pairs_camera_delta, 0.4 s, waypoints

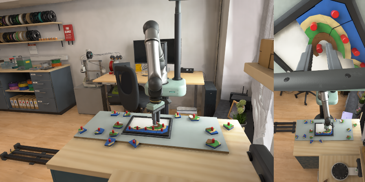R 111 175 1011, 6 95 32, -67 28 -69, 24. Base. Camera 544, -6 -95 -31

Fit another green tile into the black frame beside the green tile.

position x=-11 y=-19 z=-5 | base forward=+0 left=+0 turn_left=+0.0
